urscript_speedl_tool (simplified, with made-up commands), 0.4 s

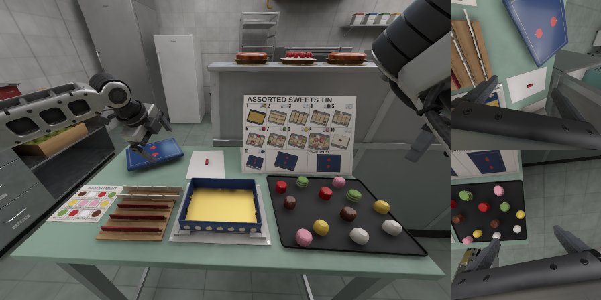R 488 206 304, 0 100 0, 99 0 10, 110. L -210 259 448, 16 88 45, 25 -48 84, 110. Base. Camera 1276, 0 54 84, 100 0 0

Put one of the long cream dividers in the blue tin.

right: speedl(in_tool([0.000, 0.000, 0.000, 0.00, 0.00, 0.00]), a=5)
right: rq_move(0)
left: speedl(in_tool([0.048, -0.125, 0.004, 0.71, 0.13, -0.39]), a=5)
left: rq_move(0)
set_base([0.000, 0.000, 0.000])
